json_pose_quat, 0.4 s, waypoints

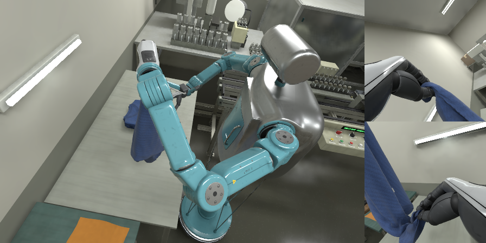R 420 -121 433, 0 81 -59, 99 7 10, 0, tips 12 38 124, 22 48 125, 5 51 124. L 496 121 874, 31 -70 -64, -29 58 -76, 0, tips 16 -39 125, 20 -52 125, 6 -48 126. Base. Camera 342 680 1219, 1 -69 -73, -98 -15 13
{"right": {"position": [0.420, -0.121, 0.433], "rotation": [0.298, -0.590, -0.668, -0.341], "gripper": 0.000, "thumb": [0.012, 0.038, 0.124], "index": [0.022, 0.048, 0.125], "middle": [0.005, 0.051, 0.124]}, "left": {"position": [0.496, 0.121, 0.874], "rotation": [0.079, -0.202, 0.884, -0.414], "gripper": 0.000, "thumb": [0.016, -0.039, 0.125], "index": [0.020, -0.052, 0.125], "middle": [0.006, -0.048, 0.126]}, "base": [0.000, 0.000, 0.000]}

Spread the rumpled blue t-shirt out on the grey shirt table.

{"right": {"position": [0.423, -0.103, 0.421], "rotation": [0.310, -0.591, -0.662, -0.341], "thumb": [0.019, 0.068, 0.110], "index": [0.018, 0.029, 0.115], "middle": [0.005, 0.043, 0.120]}, "left": {"position": [0.488, 0.108, 0.890], "rotation": [0.081, -0.200, 0.884, -0.414], "thumb": [0.019, -0.071, 0.110], "index": [0.019, -0.032, 0.117], "middle": [0.005, -0.037, 0.119]}}
